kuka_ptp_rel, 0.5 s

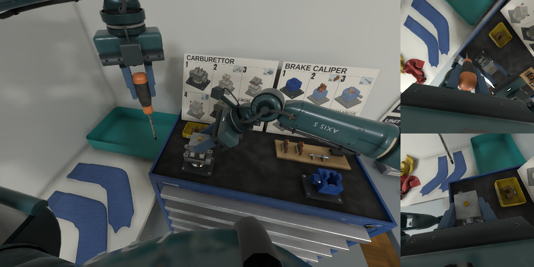R joints 78 22 -84 98 -86 50 -22, 433 103 117, -2 70 -71, 100 3 1, 50. L joints 126 52 -103 108 -66 98 86, 407 232 274, 2 2 -100, 51 -86 -1, 29. Torso joints 500. Base. Head 15 44. Camera 109 21 472, 69 18 -70, 25 -97 0

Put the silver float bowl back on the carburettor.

R: PTP_REL {A1 -1.76, A2 -0.50, A3 -1.11, A4 -0.63, A5 -1.60, A6 -1.50, A7 -0.45}
R: GRIP(39.7)
L: PTP_REL {A1 0.01, A2 0.07, A3 0.00, A4 0.04, A5 -0.01, A6 0.00, A7 -0.02}
L: GRIP(0.0)
